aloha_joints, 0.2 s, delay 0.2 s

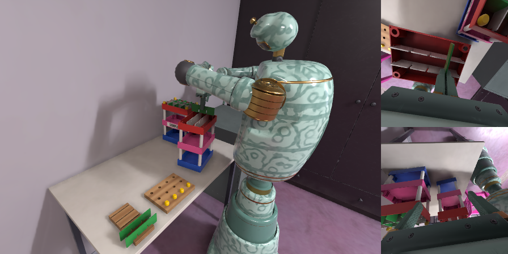R joints 86 82 -88 102 -90 90 -103, 398 -371 303, -1 50 -87, -100 -2 0, 110. L joints 103 -8 -96 81 -111 101 57, 388 -119 333, 0 0 -100, 1 -100 0, 2. Torso joints 401. Base. Camera 4 827 679, 39 -82 -42, -89 -45 4
[1.803, -0.143, -1.678, 1.411, -1.944, 1.763, 1.000, 0.02, 1.506, 1.428, -1.533, 1.778, -1.567, 1.573, -1.790, 1.00, 0.401, 0.000, 0.000, 0.000]

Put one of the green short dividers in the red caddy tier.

[1.790, -0.153, -1.691, 1.387, -1.945, 1.760, 0.993, 0.00, 1.506, 1.428, -1.533, 1.779, -1.567, 1.573, -1.789, 1.00, 0.401, 0.000, 0.000, 0.000]
